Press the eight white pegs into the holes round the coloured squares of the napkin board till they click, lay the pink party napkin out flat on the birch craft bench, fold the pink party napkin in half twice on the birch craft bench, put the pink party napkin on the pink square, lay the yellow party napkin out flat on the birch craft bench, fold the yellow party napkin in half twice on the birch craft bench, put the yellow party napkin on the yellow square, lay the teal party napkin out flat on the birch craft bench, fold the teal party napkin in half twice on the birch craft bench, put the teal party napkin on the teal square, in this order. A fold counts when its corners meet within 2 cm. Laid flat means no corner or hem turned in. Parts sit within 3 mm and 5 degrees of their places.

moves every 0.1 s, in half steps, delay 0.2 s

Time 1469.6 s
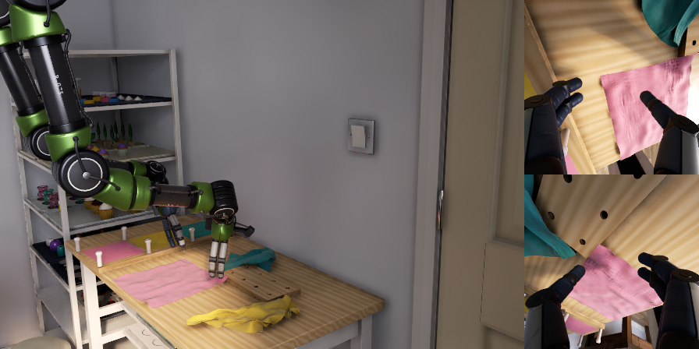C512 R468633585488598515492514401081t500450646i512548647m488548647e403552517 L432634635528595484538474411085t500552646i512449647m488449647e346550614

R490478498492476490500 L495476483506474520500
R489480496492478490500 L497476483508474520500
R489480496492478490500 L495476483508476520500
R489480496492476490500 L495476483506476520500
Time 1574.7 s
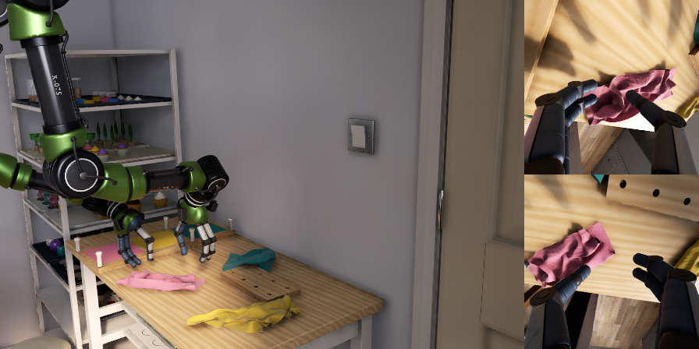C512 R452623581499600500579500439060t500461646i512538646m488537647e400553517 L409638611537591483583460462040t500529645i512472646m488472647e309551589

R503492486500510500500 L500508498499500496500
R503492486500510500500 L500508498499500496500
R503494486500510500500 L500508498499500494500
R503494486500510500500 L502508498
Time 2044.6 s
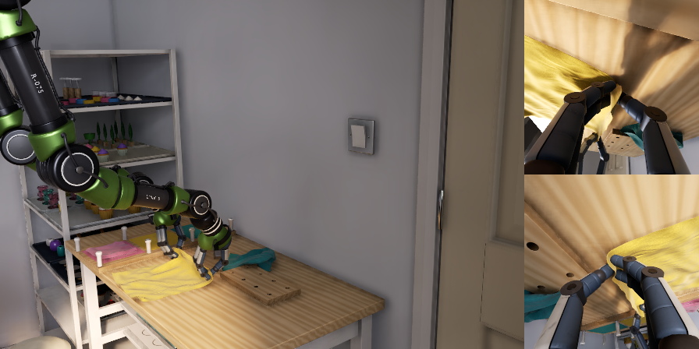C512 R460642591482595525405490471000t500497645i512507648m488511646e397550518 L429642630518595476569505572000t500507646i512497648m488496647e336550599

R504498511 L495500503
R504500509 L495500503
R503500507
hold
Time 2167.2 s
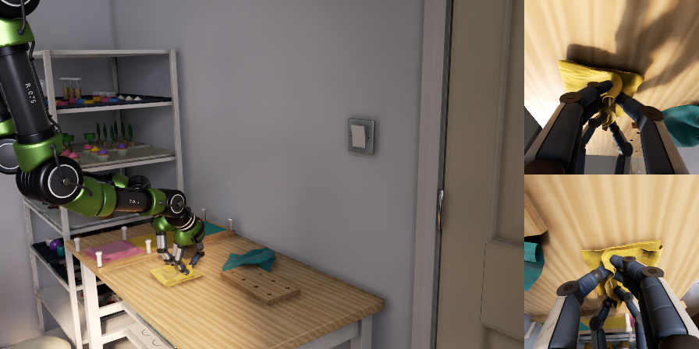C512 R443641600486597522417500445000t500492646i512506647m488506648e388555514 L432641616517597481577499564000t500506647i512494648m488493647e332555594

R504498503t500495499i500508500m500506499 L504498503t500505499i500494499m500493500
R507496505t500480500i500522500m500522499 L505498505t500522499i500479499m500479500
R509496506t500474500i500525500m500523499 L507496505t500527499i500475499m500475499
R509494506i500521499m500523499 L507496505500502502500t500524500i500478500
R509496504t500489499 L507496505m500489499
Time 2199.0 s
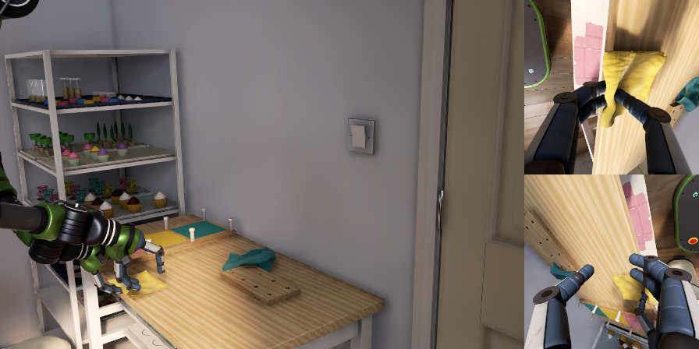C512 R427625547533588535413543474050t500466645i512533646m488533646e352543459 L400645580538587532567450555004t500511645i512490647m488490647e308557593

Lt500494500i500506500m500506500
Lt500498499i500507499m500507499
Lt500496498i500505498m500506498
Lt500491497i500507497m500507497
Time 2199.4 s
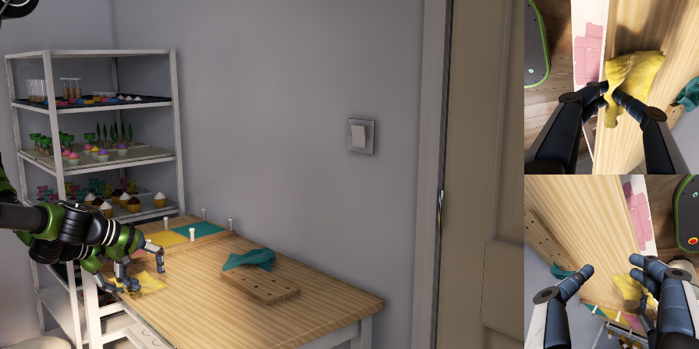C512 R427625547533588535413543474050t500466645i512533646m488533646e352543459 L400644580538587532567450555000t500509647i512493648m488492648e308557593

Lt500487495i500509496m500509496
Lt500485494i500510495m500510495
Lt500486494
hold
hold
hold
L500502502
hold
hold
hold
Lt500483492i500513494m500513494
Li500514494
hold
Lt500483492
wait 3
L504492503
L509482508498500502500
L514470511
L520460514498500502500
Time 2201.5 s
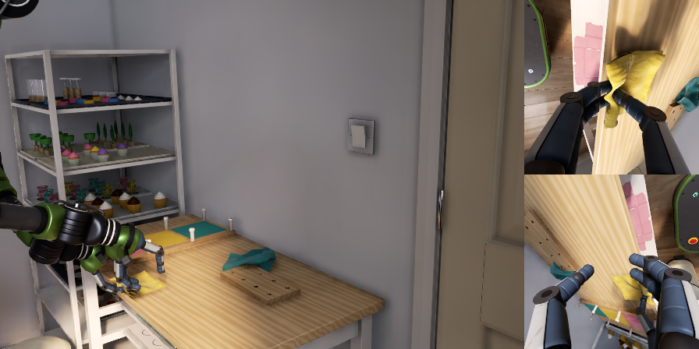C512 R427625547533588535413543474050t500466645i512533646m488533646e352543459 L400644581538587532567450555000t500509647i512494648m488493648e307557593

L521454516498500502500
L519454518497500504500
L518452520
L519452518
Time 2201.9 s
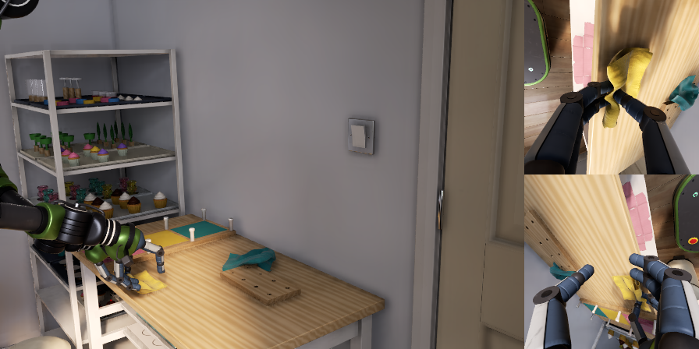C512 R427625547533588535413543474050t500466645i512533646m488533646e352543459 L403639583537588530568452556000t500509647i512494648m488493648e305556593

L518452520500500502500
L517454520
L515454519498500502500
L514454521
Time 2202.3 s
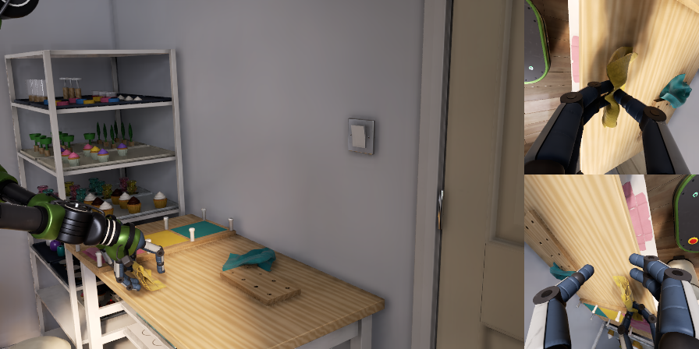C512 R427625547533588535413543474050t500466645i512533646m488533646e352543459 L406631586536589530568454556000t500509647i512494648m488493648e303556594

L514454521498500502500
L514456521
L514458523501498504500
L513458529
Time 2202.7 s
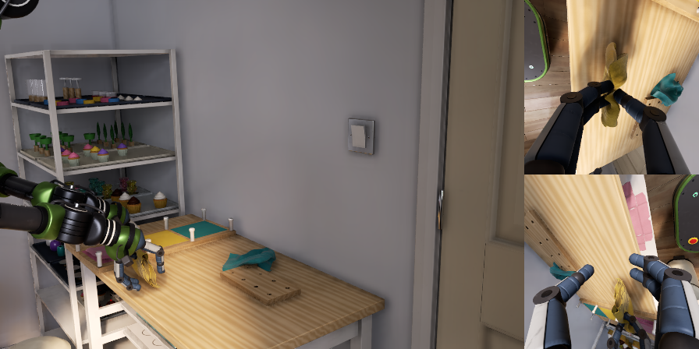C512 R427625547533588535413543474050t500466645i512533646m488533646e352543459 L409623589535589528569455557000t500509647i512494648m488493648e301556594

L512460533505496507500
L509462536504494509500
L507462538506494509500
L505464538506494509500
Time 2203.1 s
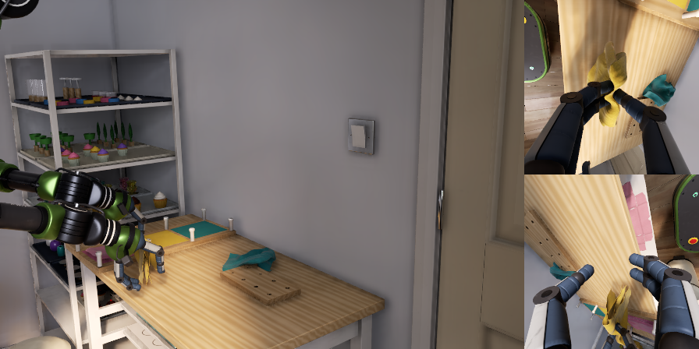C512 R427625547533588535413543474050t500466645i512533646m488533646e352543459 L411616594532590529569457558000t500509647i512494648m488493648e301556593

L504466540508494510500
L504466542508494510500
L506466542508494510500
L506466542506496509500
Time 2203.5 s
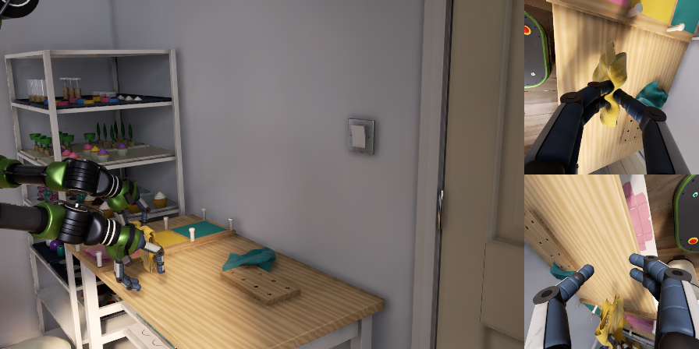C512 R427625547533588535413543474050t500466645i512533646m488533646e352543459 L412610600526591533570459559000t500509647i512494648m488493648e302556592

L508470542507496507500
L508476544505496507500
L507484548
L506488550
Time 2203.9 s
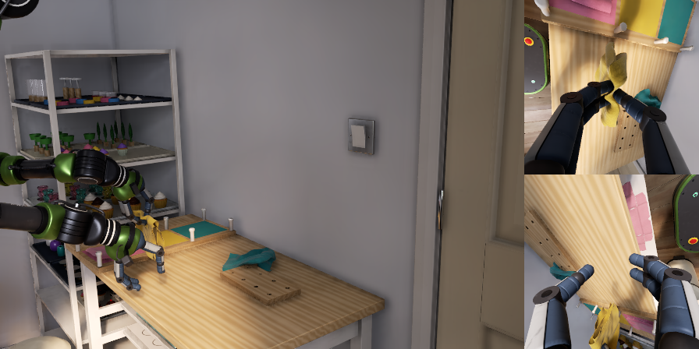C512 R427625547533588535413543474050t500466645i512533646m488533646e352543459 L413605608520591537570460559000t500509647i512494648m488493648e305556590

L506494550
L506496552
L504500552
L504500552
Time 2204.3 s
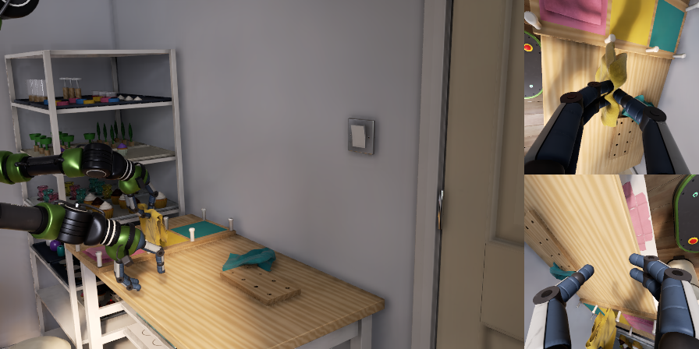C512 R427625547533588535413543474050t500466645i512533646m488533646e352543459 L414603616517591539570461559000t500509647i512494648m488493648e306557590

L504500552
L504498550
L502498549
L502498549
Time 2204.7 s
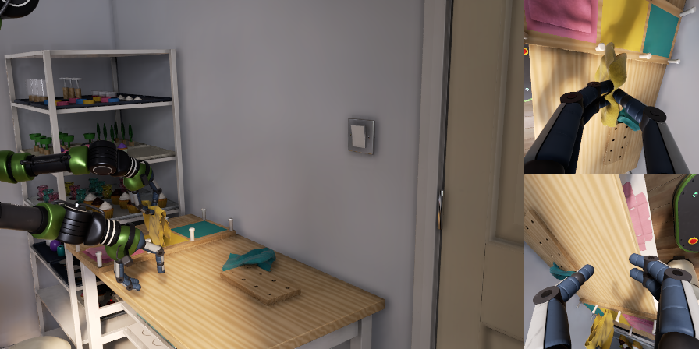C512 R427625547533588535413543474050t500466645i512533646m488533646e352543459 L415603625517591539571461559000t500509647i512494648m488493648e307557589

L502500551
L504498552
L506498554
L508498555
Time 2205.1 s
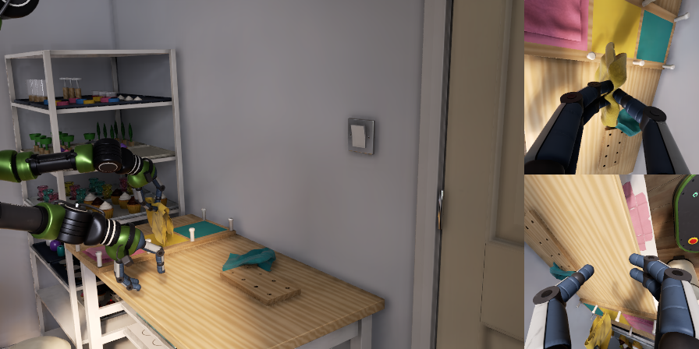C512 R427625547533588535413543474050t500466645i512533646m488533646e352543459 L416603633517591539571461559000t500509647i512494648m488493648e309557588

L506498554
L506500552
L504498552
L504498550
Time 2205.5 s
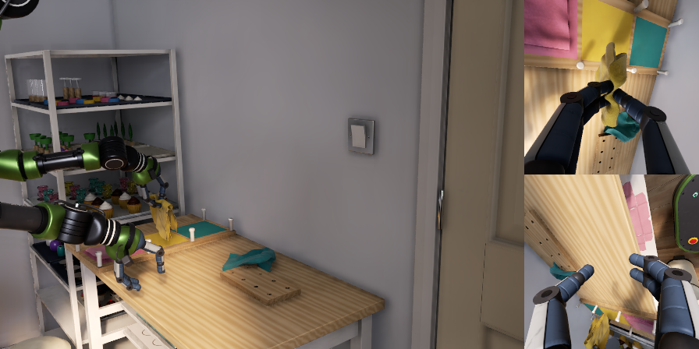C512 R427625547533588535413543474050t500466645i512533646m488533646e352543459 L417603642517591539570461559000t500509647i512494648m488493648e311557589

L504498550
L504498550
L506498550
L508500553
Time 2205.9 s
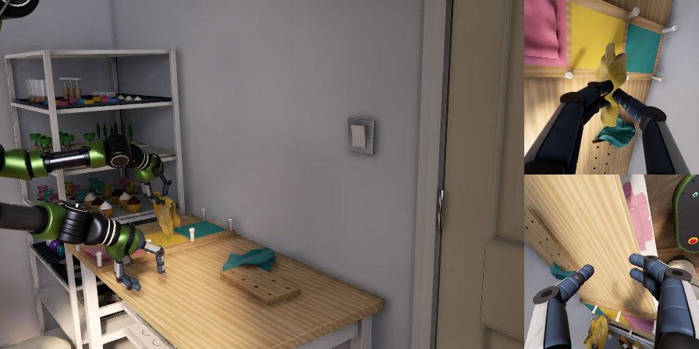C512 R427625547533588535413543474050t500466645i512533646m488533646e352543459 L418603651517591539571461559000t500509647i512494648m488493648e315557590

L508502553
L508502553
L506506552
L504506552
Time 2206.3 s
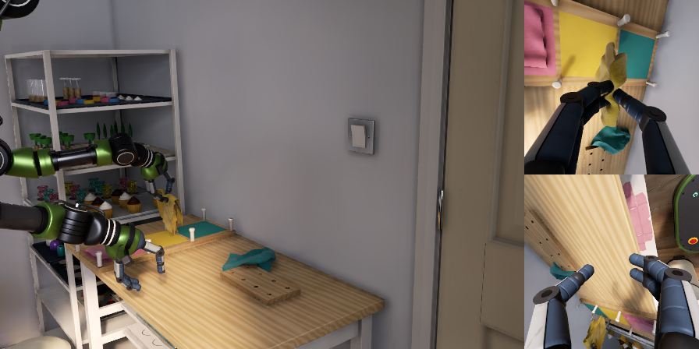C512 R427625547533588535413543474050t500466645i512533646m488533646e352543459 L420603660517591539570461559000t500509647i512494648m488493648e319557592

L504508552
L504508552
L506506550
L506506550
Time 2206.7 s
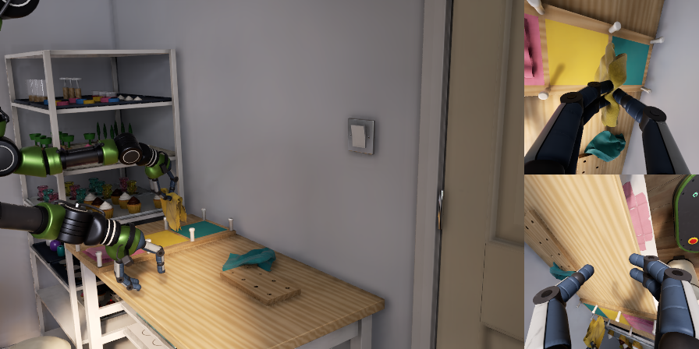C512 R427625547533588535413543474050t500466645i512533646m488533646e352543459 L421604669517591539570461559000t500509647i512494648m488493648e323556595

L508506551
L506508550
L507508548
L505508546
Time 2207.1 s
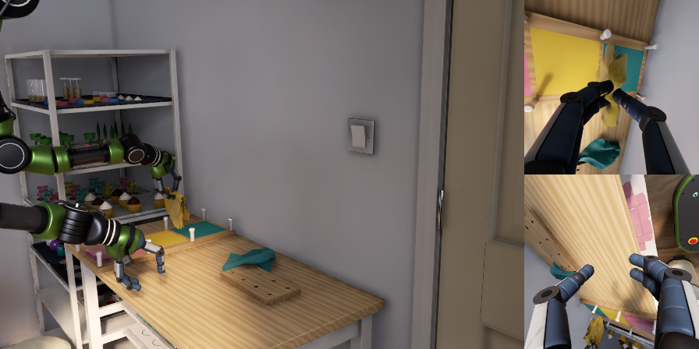C512 R427625547533588535413543474050t500466645i512533646m488533646e352543459 L422606677517591539571461559000t500509647i512494648m488493648e327555599

L506506540
L504504533
L504500521
hold
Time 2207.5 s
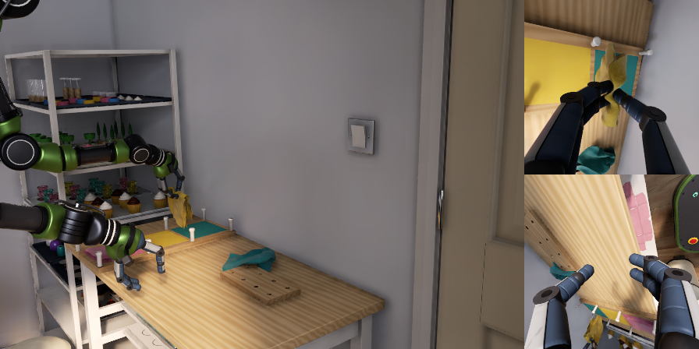C512 R427625548533588535413543474050t500466645i512533646m488533646e352543459 L423607685517591539570461559000t500509647i512494648m488493648e332554603

hold
hold
hold
hold
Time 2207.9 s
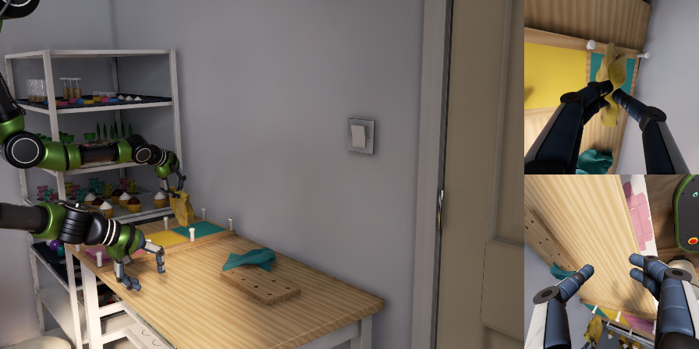C512 R427625548533588535413543474050t500466645i512533646m488533646e352543459 L424608688517590539570461559000t500509647i512494648m488493648e333553604

L498498498
hold
hold
L499500494
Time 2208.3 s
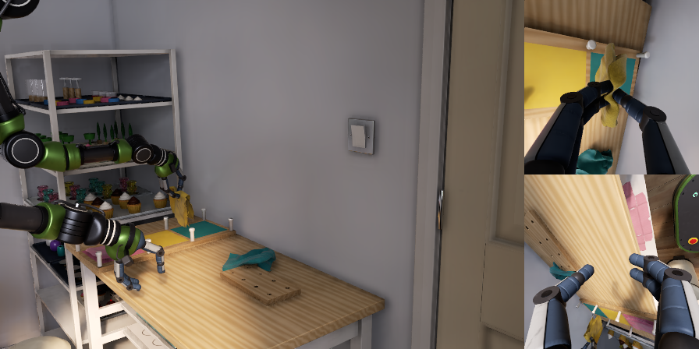C512 R427625548533588535413543474050t500466645i512533646m488533646e352543459 L424608688518590539570461559000t500509647i512494648m488493648e333553604

L500502488
L501508484
L502510480
L502512478
L501512476
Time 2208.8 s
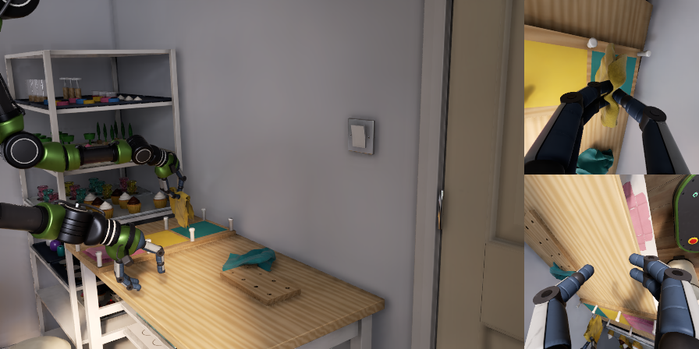C512 R427625547533588535413543474050t500466645i512533646m488533646e352543459 L424608687517590539570461559000t500509647i512494648m488493648e333553604

L501514476
L500516480
L499518484500502500500
L501520486
